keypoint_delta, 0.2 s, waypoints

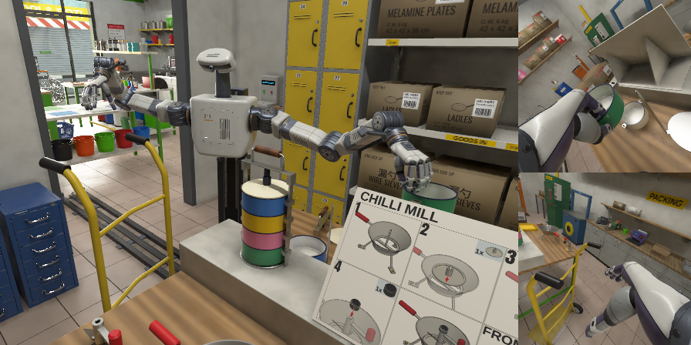R -614 217 1325, 31 91 -28, -27 -20 -94, 96, tips 15 -12 123, 21 106 124, 4 106 125, -13 107 122, -28 104 102. L 427 353 854, 8 96 -25, -26 26 93, 0, tips 16 -38 124, 23 -52 126, 4 -50 123, -12 -51 122, -27 -60 109. Base. Camera 638, 1 34 94, 100 -2 0

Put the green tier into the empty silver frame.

R500500500i500500500m500500500r500500500 L481477500493499498486499496t500480492i497514494m500501499r500503498l499501500 B500500500
